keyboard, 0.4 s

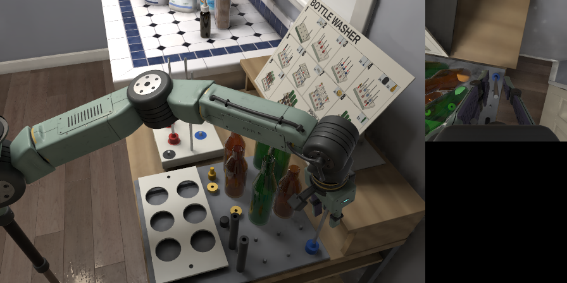R 248 627 420, 24 96 11, 44 0 -90, 28. Base. Camera 1582, 0 70 71, 100 -1 0

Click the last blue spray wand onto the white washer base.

> a2 f3 x27
